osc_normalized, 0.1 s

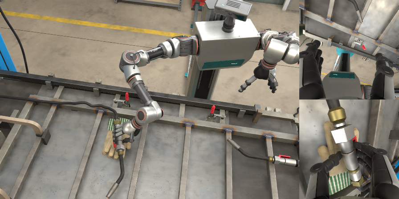R 567 -688 73, 0 -57 -82, -17 -81 56, 29, tips 0 -24 145, 23 17 146, 0 23 147, -23 26 147. L 564 -40 385, 0 0 -100, 0 -100 0, 126, tips 0 76 145, 23 -74 147, 0 -74 147, -23 -74 147. Base. Camera 1381 -700 1385, -62 12 -77, 15 99 4

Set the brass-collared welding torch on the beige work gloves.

[0.000, 0.000, -0.007, -0.015, -0.012, -0.014, 0.79, 0.000, 0.000, 0.000, 0.000, 0.000, 0.000, 0.000, 0.000, 0.000, 0.000, 0.000, 0.000, 0.000, 0.000, 0.000, 0.000, 0.000, 0.000, -1.00, 0.000, 0.000, 0.000, 0.000, 0.000, 0.000, 0.000, 0.000, 0.000, 0.000, 0.000, 0.000, 0.000, 0.000, 0.000]
